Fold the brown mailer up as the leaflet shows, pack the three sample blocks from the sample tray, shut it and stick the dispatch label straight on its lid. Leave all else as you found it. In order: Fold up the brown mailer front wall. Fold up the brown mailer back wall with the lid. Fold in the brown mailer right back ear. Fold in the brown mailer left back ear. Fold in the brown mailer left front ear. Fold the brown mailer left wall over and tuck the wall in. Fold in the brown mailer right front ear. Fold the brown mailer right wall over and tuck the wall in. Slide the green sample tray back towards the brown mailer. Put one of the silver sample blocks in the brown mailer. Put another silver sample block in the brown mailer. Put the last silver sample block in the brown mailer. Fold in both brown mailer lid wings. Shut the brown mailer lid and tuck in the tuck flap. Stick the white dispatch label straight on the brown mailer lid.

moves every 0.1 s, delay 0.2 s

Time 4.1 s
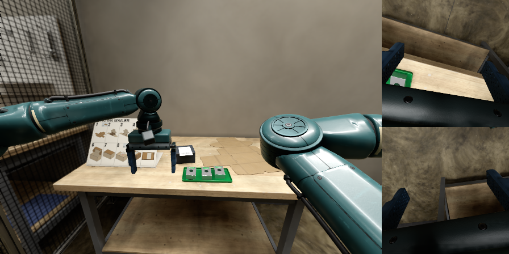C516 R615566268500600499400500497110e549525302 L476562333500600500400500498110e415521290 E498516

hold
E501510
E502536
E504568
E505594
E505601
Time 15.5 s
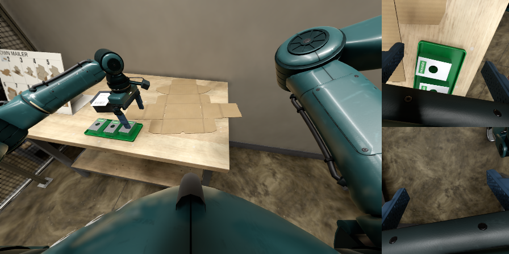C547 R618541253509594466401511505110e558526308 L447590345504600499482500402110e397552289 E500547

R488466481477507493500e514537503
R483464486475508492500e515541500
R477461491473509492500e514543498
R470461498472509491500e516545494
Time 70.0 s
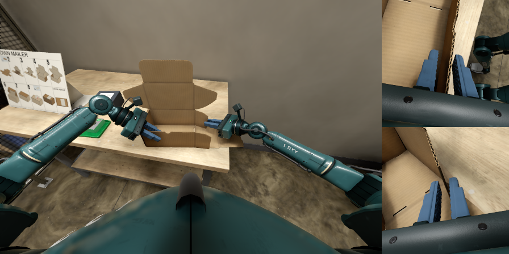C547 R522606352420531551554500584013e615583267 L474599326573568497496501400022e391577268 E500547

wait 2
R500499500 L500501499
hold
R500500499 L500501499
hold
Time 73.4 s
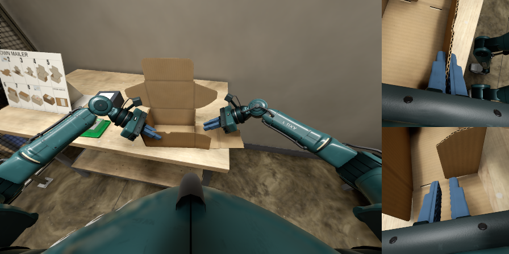C547 R522603341419558507509499600013e612575278 L474599326573568497496501400003e391577268 E500547

R511502452499497486500
R501503450499498487500
R487503464499499489500
R476501483499500492500
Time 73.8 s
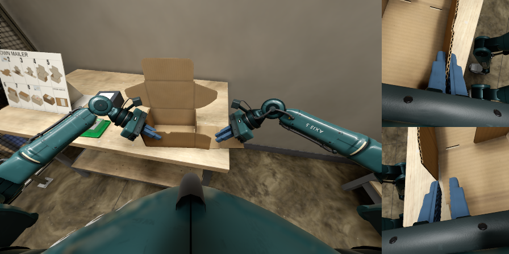C547 R531604321435576503503499600013e623565270 L474599326573568497496501400003e391577268 E500547

R475500501499500494500
R481500513499499496500
R491500522
R496499526
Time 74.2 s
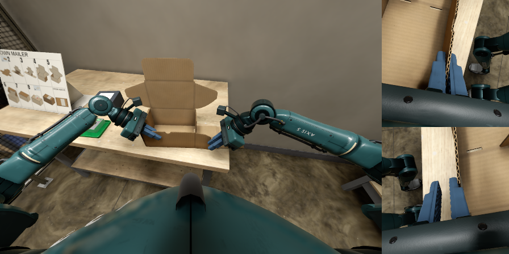C547 R522604320443582502504500600013e617567279 L474599326573568498496501400003e391577267 E500547

R494499527
R490500527
R484500523
R480500519
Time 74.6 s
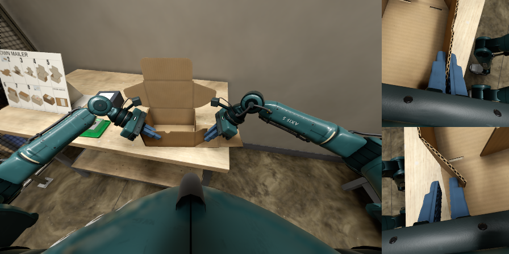C547 R519604331443582501503501600013e610567285 L474599326573568499498501400003e390577267 E500547

R475500513501498500500
R473500508501495501500
R472500501500493501500
R472500495500492500500
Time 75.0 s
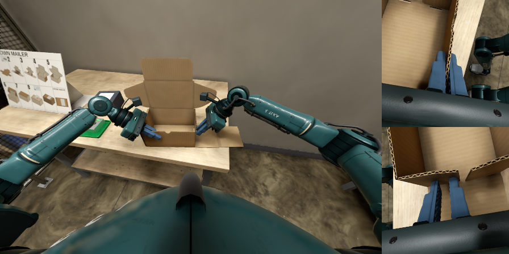C547 R510604337443582500500500600013e603568290 L474599326573568498497501400003e390577267 E500547

R474500489500492500500
R478500484500493501500
R487500487500496501500
R496498495
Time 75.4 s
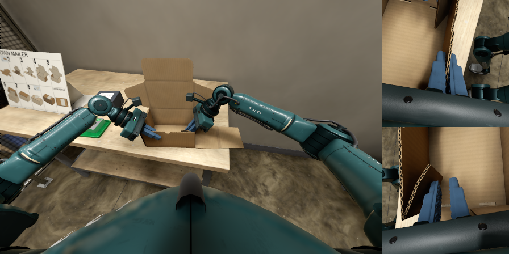C547 R498604333444582492487500599013e592569296 L474599326573568497496501400003e391577267 E500547

R507486503500499500500
R517471509
R527468512500502500500
R532472510500504500500
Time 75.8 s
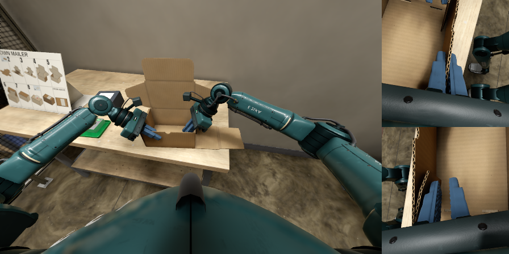C547 R501598333444582492486500599013e594566297 L474599326573568497495501400003e391577268 E500547

R538480508500506500500
R544487506500508500500
R547492504500508500500
R547496503500507500500
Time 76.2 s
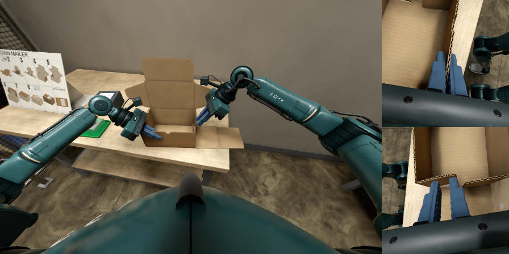C547 R514589337443582496493500600013e601562294 L474599326573568497496501400003e391577268 E500547

R546502503499505499500 L498499500500500498500
R545508502499503499500 L496497500500500494500
R544514502500502498500 L494496500499499492500
R544517501 L494496500499500492500
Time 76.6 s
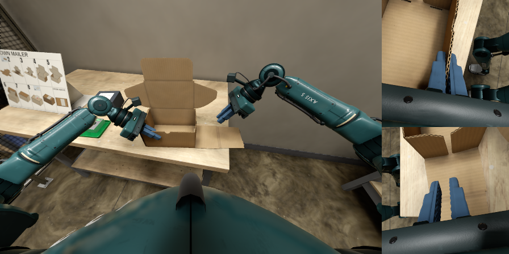C547 R535588338444583501502500600013e614560284 L473599326575566497496501400003e390577267 E500547

R545519501500500498500e518495479 L495496500500500492500
R545519501500500498500 L496496501500500493500
R544519501500500498500 L497498500500500495500
R542519500500500498500 L499499500
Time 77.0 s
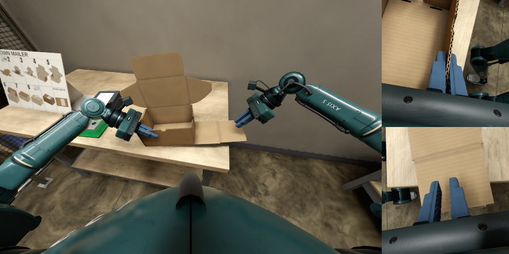C547 R554596338446584502503500600013e623559275 L471596326582557497496501400003e389578264 E500547

R528512500
hold
L500500500
hold
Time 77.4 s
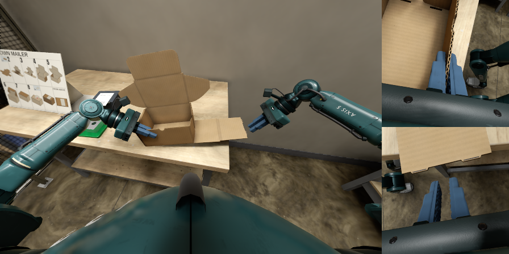C547 R569602338447585502503500600013e628558268 L471596326584555497496501400003e389579263 E500547

hold
hold
R491512501
R481523501
R478522500
